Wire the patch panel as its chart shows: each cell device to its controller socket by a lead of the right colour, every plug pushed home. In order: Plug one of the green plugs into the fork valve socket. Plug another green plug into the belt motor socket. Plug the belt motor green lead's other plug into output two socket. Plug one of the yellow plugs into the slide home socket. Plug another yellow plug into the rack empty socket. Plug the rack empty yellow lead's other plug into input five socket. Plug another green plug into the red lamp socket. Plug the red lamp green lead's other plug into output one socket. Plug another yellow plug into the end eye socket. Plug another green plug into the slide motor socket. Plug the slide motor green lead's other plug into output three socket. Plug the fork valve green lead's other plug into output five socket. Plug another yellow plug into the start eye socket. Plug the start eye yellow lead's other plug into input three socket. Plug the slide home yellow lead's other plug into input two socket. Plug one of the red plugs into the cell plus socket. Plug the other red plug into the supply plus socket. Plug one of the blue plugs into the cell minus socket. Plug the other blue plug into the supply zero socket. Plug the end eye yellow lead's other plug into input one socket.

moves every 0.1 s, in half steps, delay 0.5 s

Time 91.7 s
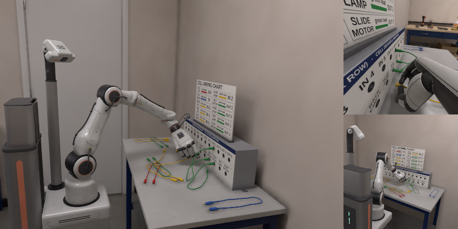C512 R542636589548587511521501402000t523553654i526578657m509564588r485562579l468560572e426546551

R507498501t502510496
R510498502501500502500
R509498500
R506498499
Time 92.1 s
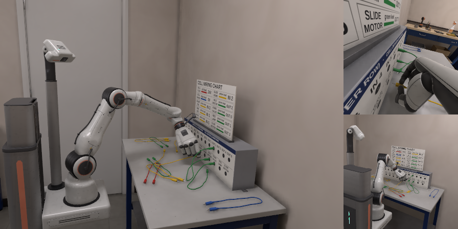C512 R543636589538592507519499402000t523553654i526578657m509564588r485562579l468560572e431549554

R504498500
R504498500
R506498499
R507498501
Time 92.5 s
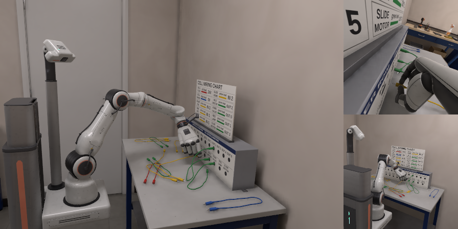C512 R544635589533594506518499402000t523553654i526578657m509564588r485562579l468560572e434551555

R505498502
R507498501t502511495i502489494
Rt503513494i503487493
Rt503515493i503485491
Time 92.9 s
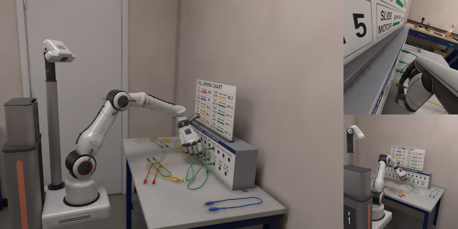C512 R546636589534594506518499402000t523553654i526578657m509564588r485562579l468560572e434552555

Rt504516492i503483490
Rt505518491i504481488
R503498501t505520489i503479486
R489498497i501480487
